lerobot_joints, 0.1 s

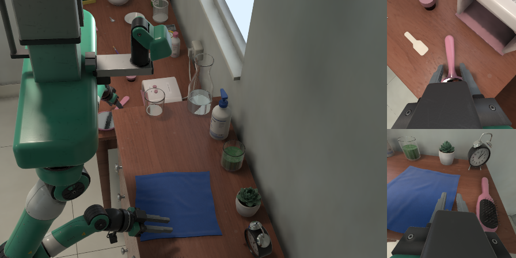R joints -24 -40 141 -20 -43 22, 268 -140 1021, 86 13 -50, 15 -99 0, 25. L joints 79 17 58 15 -50 -31, 128 624 795, 27 39 -88, 82 -58 0, 42. Torso joints 388. Base. Camera 141 -1002 2420, 14 66 -74, 99 -14 7
{"right_j1.pos": -24.3, "right_j2.pos": -40.4, "right_j3.pos": 141.2, "right_j4.pos": -19.6, "right_j5.pos": -43.4, "right_j6.pos": 22.5, "right_grip.pos": 31, "left_j1.pos": 79.3, "left_j2.pos": 16.7, "left_j3.pos": 58.2, "left_j4.pos": 14.7, "left_j5.pos": -49.9, "left_j6.pos": -31.4, "left_grip.pos": 52, "t1.pos": 387.5, "forward.pos": 0.0, "left.pos": 0.0, "turn_left.pos": 0.0}

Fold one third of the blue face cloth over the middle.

{"right_j1.pos": -24.2, "right_j2.pos": -40.4, "right_j3.pos": 141.2, "right_j4.pos": -19.5, "right_j5.pos": -43.4, "right_j6.pos": 22.4, "right_grip.pos": 31, "left_j1.pos": 79.3, "left_j2.pos": 15.8, "left_j3.pos": 62.1, "left_j4.pos": 14.1, "left_j5.pos": -52.9, "left_j6.pos": -30.5, "left_grip.pos": 52, "t1.pos": 387.5, "forward.pos": -0.1, "left.pos": 0.1, "turn_left.pos": 0.0}
